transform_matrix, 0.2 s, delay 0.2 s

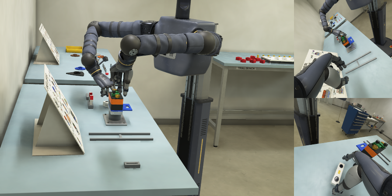R 334 -186 911, -25 -6 -97, -22 98 0, 96, tips 15 -10 124, 23 101 126, 6 104 125, -10 40 66, -21 39 59. L 582 291 1088, 0 0 -100, 34 94 0, 26, tips 14 -26 124, 24 -67 125, 6 -67 125, -10 -40 66, -22 -39 60. Base. Camera 1465 1550 1490, -60 -76 -27, -79 60 8
right matrix: -0.942 -0.218 -0.254 0.334 -0.210 0.976 -0.059 -0.186 0.261 -0.003 -0.965 0.911; gripper: 0.096; thumb: 0.015 -0.010 0.124; index: 0.023 0.101 0.126; middle: 0.006 0.104 0.125; ring: -0.010 0.040 0.066; little: -0.021 0.039 0.059
left matrix: -0.939 0.343 0.003 0.582 0.343 0.939 -0.002 0.291 -0.003 0.000 -1.000 1.088; gripper: 0.026; thumb: 0.014 -0.026 0.124; index: 0.024 -0.067 0.125; middle: 0.006 -0.067 0.125; ring: -0.010 -0.040 0.066; little: -0.022 -0.039 0.060
base: 0.000 0.000 0.000

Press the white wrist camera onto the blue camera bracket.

right matrix: -0.943 -0.218 -0.253 0.333 -0.210 0.976 -0.059 -0.183 0.259 -0.003 -0.966 0.896; index: 0.024 0.103 0.125
left matrix: -0.939 0.343 0.003 0.582 0.343 0.939 -0.001 0.291 -0.003 0.000 -1.000 1.088; little: -0.021 -0.039 0.060
